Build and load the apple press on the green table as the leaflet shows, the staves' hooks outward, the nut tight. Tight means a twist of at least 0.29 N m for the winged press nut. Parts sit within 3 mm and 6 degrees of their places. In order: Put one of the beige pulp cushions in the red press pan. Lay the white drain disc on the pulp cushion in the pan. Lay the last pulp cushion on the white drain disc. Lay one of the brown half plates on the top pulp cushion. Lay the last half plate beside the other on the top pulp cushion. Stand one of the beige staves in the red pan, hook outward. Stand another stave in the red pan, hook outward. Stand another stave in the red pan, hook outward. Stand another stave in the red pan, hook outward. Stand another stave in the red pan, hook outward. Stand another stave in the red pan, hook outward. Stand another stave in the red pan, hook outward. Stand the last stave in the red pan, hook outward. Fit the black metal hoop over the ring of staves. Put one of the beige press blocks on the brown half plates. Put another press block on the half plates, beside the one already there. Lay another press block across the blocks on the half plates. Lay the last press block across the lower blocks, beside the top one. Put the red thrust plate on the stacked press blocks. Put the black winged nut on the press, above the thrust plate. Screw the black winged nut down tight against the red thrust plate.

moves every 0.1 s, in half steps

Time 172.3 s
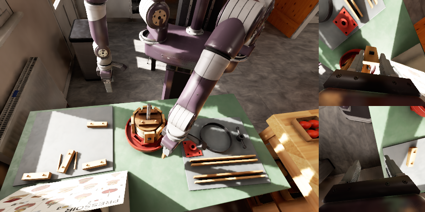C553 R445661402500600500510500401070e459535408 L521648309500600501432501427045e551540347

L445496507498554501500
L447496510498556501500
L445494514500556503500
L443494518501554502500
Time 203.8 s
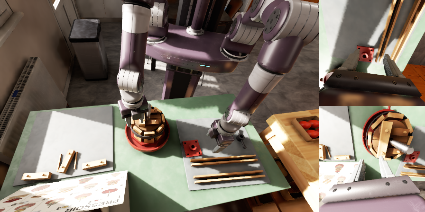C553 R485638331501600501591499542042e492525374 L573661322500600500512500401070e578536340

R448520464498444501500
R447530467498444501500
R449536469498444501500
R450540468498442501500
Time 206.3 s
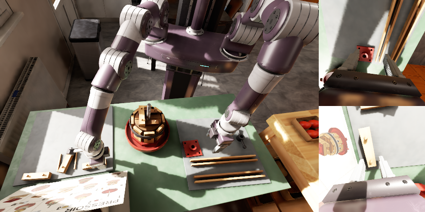C553 R450686306500600501475499597042e472585356 L573661322500600500512500401070e578536340

R500508500
hold
hold
R501498502499500498460
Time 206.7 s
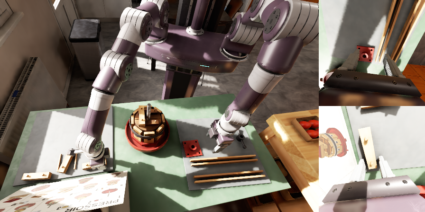C553 R450687306500600500475500597042e472587356 L573661322500600500512500401070e578536340

R501498502499500498460
R501496502498500501463
hold
R502494503500500500500
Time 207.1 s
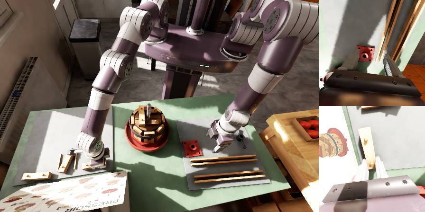C553 R450687305500600500475500597024e472586356 L573661322500600500512500401070e578536340

R502482503
R502466503
R502462503
R504468505
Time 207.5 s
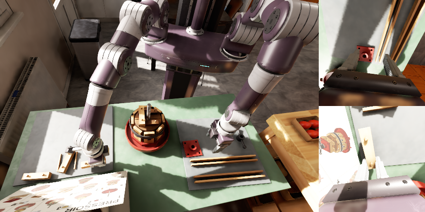C553 R451681306500600499475501597024e471580356 L573661322500600500512500401070e578536340

R502482503
hold
hold
hold
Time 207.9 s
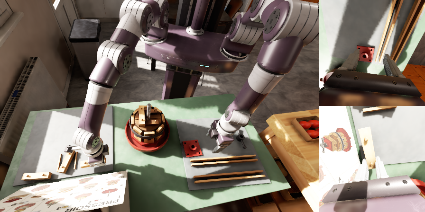C553 R451679306500600500475500597024e471578356 L573661322500600500512500401070e578536340

R507474510500510500500
R516448515500524500500
R534430522500536500500
R550420530500546500500
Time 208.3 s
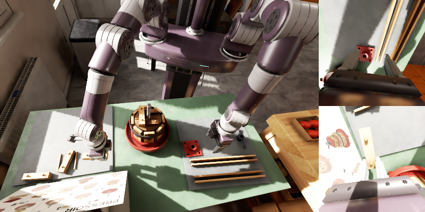C553 R456668309500600499496501600024e473566356 L573661322500600500512500401070e578536340

R559416535502552499500
R563418537503554498500e538418527
R566420538503554498500e540422530 Le501502502
R566418538503552498500
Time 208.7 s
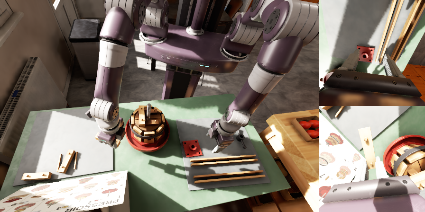C553 R469651316500600499537501593024e482545362 L573661322500600500512500401070e578537340

R565418539502552499500
R566418540502552499500
R567418542503554498500
R568424544503554498500
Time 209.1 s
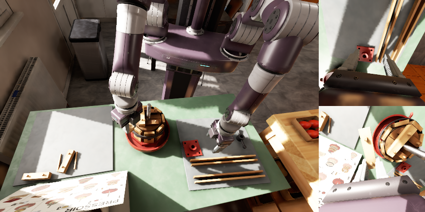C553 R484633325499600499570501571024e491527372 L573661322500600500512500401070e578537340

R569428545502554499500
R569432545502554499500
R568444544503556498500
R566460540503552498500
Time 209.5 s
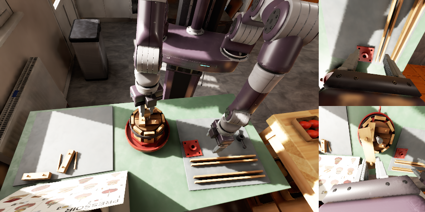C553 R499620334499600499593501536024e499515383 L573661322500600500512500401070e578537340

R555490533502544499500
R543522527502534499500
R529554518500522497500
R520576513499514498500
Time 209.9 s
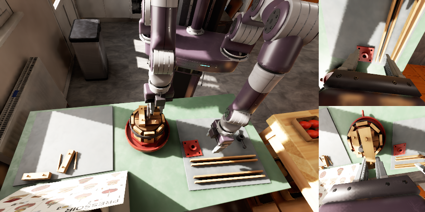C553 R507628339500600500599500514024e504516384 L573661322500600500512500401070e578537340

R512572509499508498500
R506558508
R500540507
R498524504498500501500
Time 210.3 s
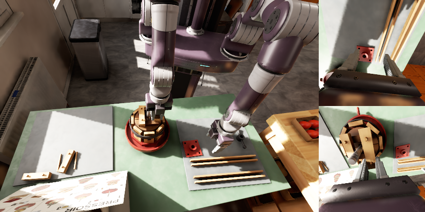C553 R508639339500600500599500512024e505523378 L573661322500600500512500401070e578537340

R497512502
hold
hold
hold
R498506501
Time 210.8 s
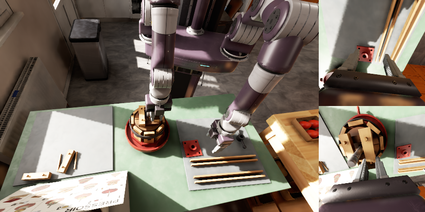C553 R508641339500600500599500512024e505525377 L573661322500600500512500401070e578537340

R498512501
R498512501
R498510501
hold
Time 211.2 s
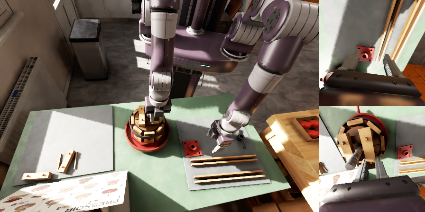C553 R508644339500600500599500512024e505527376 L573661322500600500512500401070e578537340

R500502503
hold
hold
R500498500
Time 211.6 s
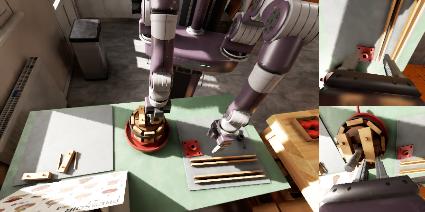C553 R508644339500600500599500512024e505527375 L573661322500600500512500401070e578537340

hold
hold
R501500502
R501502502
R501504502
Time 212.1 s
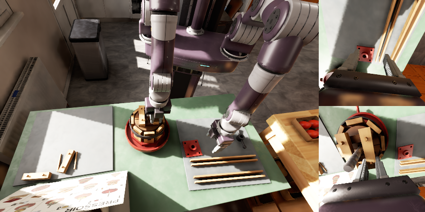C553 R508645339500600500599500512024e505527375 L573661322500600500512500401070e578537340

R501506502
R500508503
R500508503
R500508500
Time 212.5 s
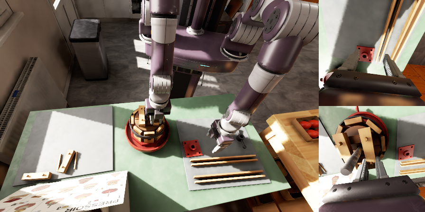C553 R508646339500600500599500512024e505529374 L573661322500600500512500401070e578537340

R500506500
hold
hold
R500500503500500500515
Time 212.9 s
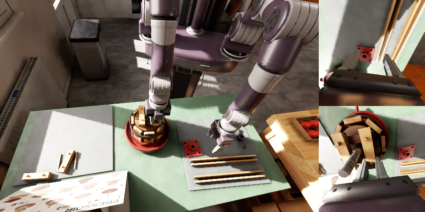C553 R508647339500600500599500512024e505529374 L573661322500600500512500401070e578537340

R500500503500500500507
hold
hold
hold
hold
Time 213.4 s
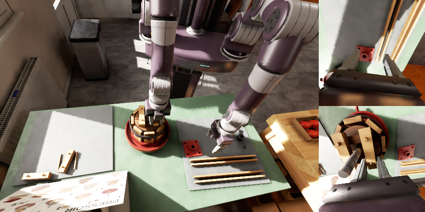C553 R508647339500600500599500512031e505530374 L573661322500600500512500401070e578537340

R500476503 L514500489
R497454502 L532500473
R484452499502498499500 L549498458
R465460497502492499500 L559498445
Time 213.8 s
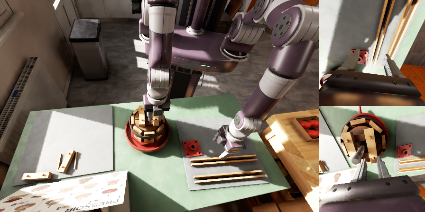C553 R505639339500600500599500513031e504524377 L581661315499600500512500401070e583538338

R438474492500484500500 L560500447
R415490487500478500500 L556500455
R402504489500472500500 L542498466
R395514494501468502500 L529496475
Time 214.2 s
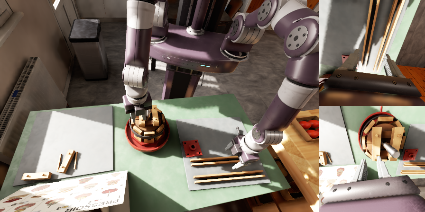C553 R487638336501600500595499532031e494524377 L592662305499600500512500401070e592541335

R398528495500468503500 L514496489
R402538497500466503500 L504498499
R406542501500466503500
R406546506498466501500
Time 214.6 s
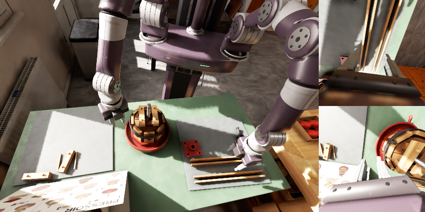C553 R465646335501600501584498555031e481531373 L594661304500600500512500401070e593541335

R406552506498466501500
R409558506498466504500
R418562505498466504500
R422564504500468503500
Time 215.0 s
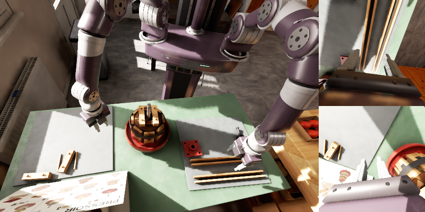C553 R448658336501600501569499572031e468543371 L593661304500600500512500401070e593541335

R429556506500472503500
R438544507497476502500
R454534505497482502500
R471526505500488503500
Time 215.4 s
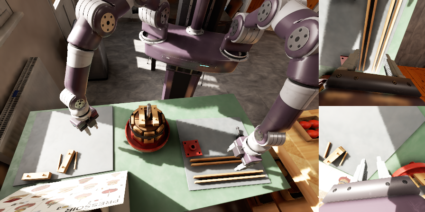C553 R434669337501600500554499584031e459555370 L593661304500600500512500401070e593541335

R487514502
R497504500
hold
L501498502
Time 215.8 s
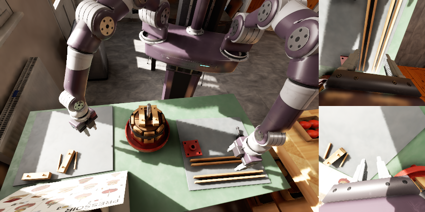C553 R433670337500600501553500585031e458557370 L593661304500600500512500401070e593541335

hold
B500494506
B500482516
B500470526
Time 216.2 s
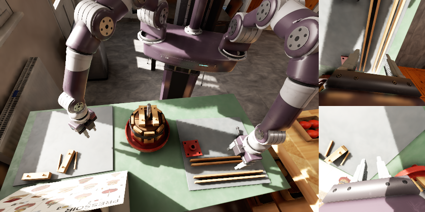C553 R432670334499600501550500587031e456557369 L594662306499600500515500401070e592541337

B501459535
B501450543
B502444548
B502440552
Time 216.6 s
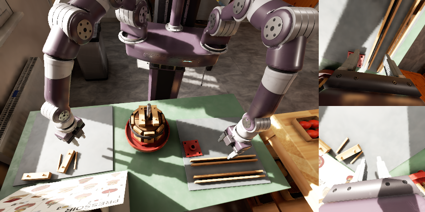C553 R423670323500600500538500593031e444558361 L586661318500600500528500404070e583541346

B502438555
B502439553
B502442550
R500498503 B502449544
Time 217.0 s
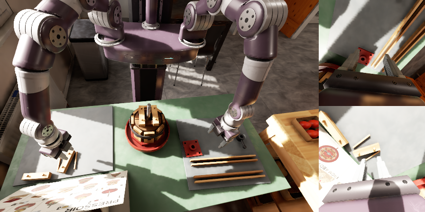C553 R415671308500600501522500597031e430557349 L577661329500600500543500410070e569541357

B502458537
B501468528
B500479518
B500492507
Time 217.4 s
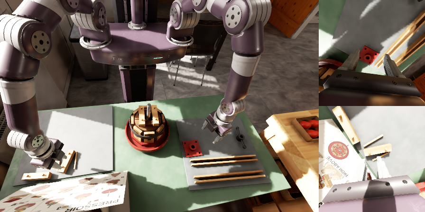C553 R412671300500600501515499599031e424557341 L573661333500600500550500413070e562541361

hold
hold
hold
hold
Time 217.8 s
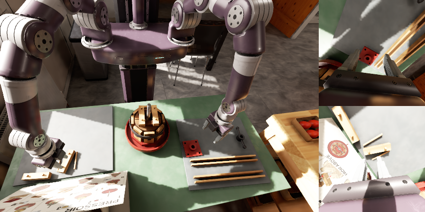C553 R414670300499600500515500599031e423557341 L574662333500600500550500413070e561541361

hold
hold
hold
hold
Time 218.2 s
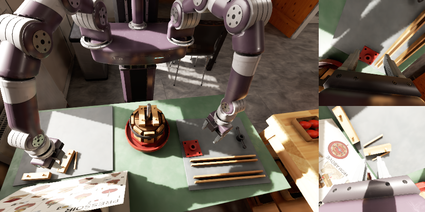C553 R413670300500600500515500599031e423557341 L573661333500600500550500413070e561541361

R482494493500494500511
R462490483498486501500
R446488476497480500500
R437488473500476500500
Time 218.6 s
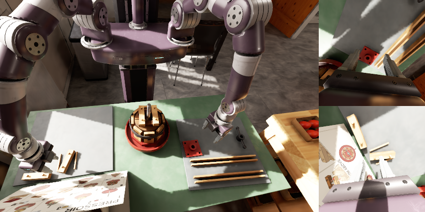C553 R404669296500600500503500600042e419559341 L573661333500600500550500413070e561541361

R442494474500478500500
R454506479498482501500
R473518488498490501500
R489526496498496501500
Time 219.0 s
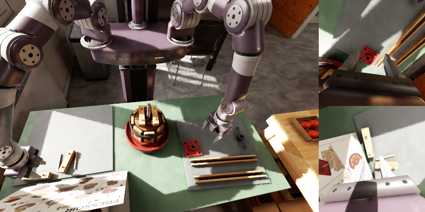C553 R395671292500600500492500600042e414565340 L573661333500600500550500413070e561541361

R496524498498498501500
R498516501
R500506503
hold
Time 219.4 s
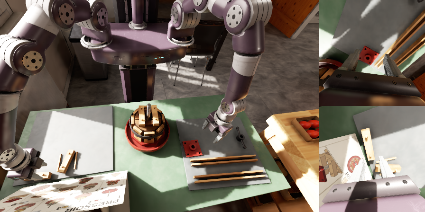C553 R395675292500600500491500600042e413570339 L573661333500600500550500413070e561541361

R501498502
hold
R501500502
R502514499
R502532496
